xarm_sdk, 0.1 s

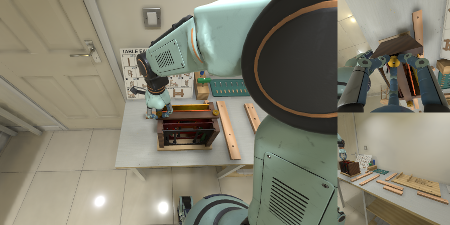R 365 268 230, -2 0 -100, 74 -68 -1, 21, tips 0 -18 146, 17 9 146, -16 9 146. Base. Camera 40 213 742, 54 3 -84, 5 -100 0
arm.set_servo_cartesian([365.1, 268.3, 230.0, -179.4, 0.7, 47.3])
arm.set_gripper_position(128)
arm.move_thumb(0.0, -18.1, 146.5)
arm.move_index(17.0, 8.8, 146.5)
arm.move_middle(-16.2, 9.4, 146.4)
base.move(0.0, 0.0, 0.0)

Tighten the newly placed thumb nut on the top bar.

arm.set_servo_cartesian([365.2, 268.3, 230.2, -179.9, 1.1, 27.1])
arm.set_gripper_position(41)
arm.move_thumb(0.0, -12.0, 143.8)
arm.move_index(8.5, 5.6, 142.8)
arm.move_middle(-8.9, 4.5, 142.6)
base.move(0.0, -0.1, 0.0)
